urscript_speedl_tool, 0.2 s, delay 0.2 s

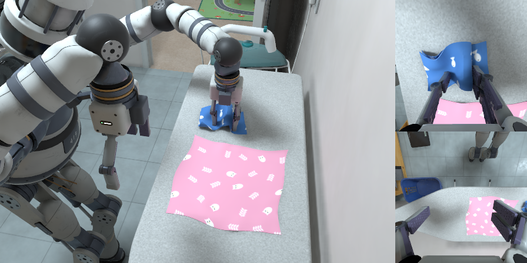R -125 456 423, 0 100 0, 19 0 98, 120. L 78 658 758, 2 100 6, 99 -1 -15, 45. Camera 1558, 0 68 73, 100 0 0

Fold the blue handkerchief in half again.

speedl(in_tool([0.000, 0.000, 0.000, 0.00, 0.00, 0.00]), a=5) # right
rq_move(0) # right
speedl(in_tool([0.001, 0.003, -0.003, 0.00, 0.00, 0.00]), a=5) # left
rq_move(102) # left
